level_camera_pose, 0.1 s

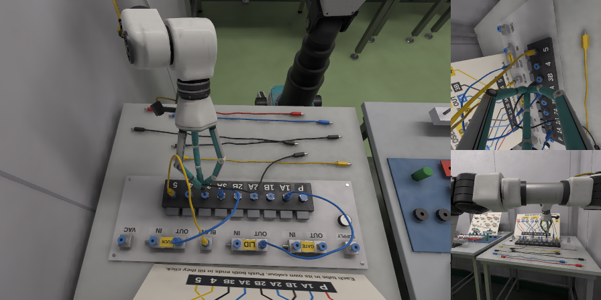R -64 527 170, -1 82 -57, 70 41 58, 0, tips 0 -3 200, 3 5 200, -5 6 200. Base. Camera 654, -1 90 43, 100 1 0
R484632292499582443570541558000t500500500i500500500m500500500 B500500500

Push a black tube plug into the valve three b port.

R484634292501582443571540558005t500512496i488490494m511490495
